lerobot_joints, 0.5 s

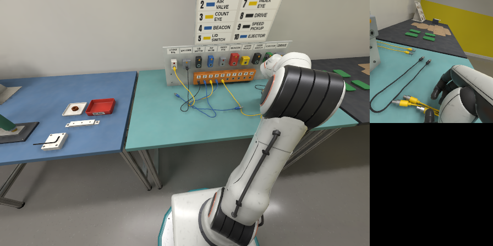R joints 34 20 92 -55 50 89, 605 -462 878, 37 -8 -93, -23 -97 0, 12, tips 24 43 155, 25 91 156, 9 62 105, -14 57 94, -30 55 84. Torso joints 322. Base. Head -8 49. Camera 19 144 1386, 65 -9 -75, -14 -99 0
{"j1.pos": 33.5, "j2.pos": 20.1, "j3.pos": 91.9, "j4.pos": -55.2, "j5.pos": 49.9, "j6.pos": 89.2, "grip.pos": 9, "thumb_x.pos": 23.9, "thumb_y.pos": 42.7, "thumb_z.pos": 154.7, "index_x.pos": 24.8, "index_y.pos": 91.0, "index_z.pos": 156.0, "middle_x.pos": 9.2, "middle_y.pos": 61.6, "middle_z.pos": 105.4, "ring_x.pos": -14.1, "ring_y.pos": 57.2, "ring_z.pos": 93.9, "little_x.pos": -30.0, "little_y.pos": 55.3, "little_z.pos": 84.4, "t1.pos": 321.9, "forward.pos": 0.0, "left.pos": 0.0, "turn_left.pos": 0.0, "pan.pos": -7.8, "tilt.pos": 48.6}

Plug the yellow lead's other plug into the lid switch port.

{"j1.pos": 33.6, "j2.pos": 20.8, "j3.pos": 92.5, "j4.pos": -55.8, "j5.pos": 48.1, "j6.pos": 90.1, "grip.pos": 9, "thumb_x.pos": 23.7, "thumb_y.pos": 42.2, "thumb_z.pos": 154.4, "index_x.pos": 24.8, "index_y.pos": 90.8, "index_z.pos": 155.9, "middle_x.pos": 9.2, "middle_y.pos": 61.7, "middle_z.pos": 105.6, "ring_x.pos": -14.1, "ring_y.pos": 56.6, "ring_z.pos": 93.5, "little_x.pos": -29.7, "little_y.pos": 55.3, "little_z.pos": 84.4, "t1.pos": 321.9, "forward.pos": 0.0, "left.pos": 0.0, "turn_left.pos": 0.0, "pan.pos": -7.6, "tilt.pos": 48.6}
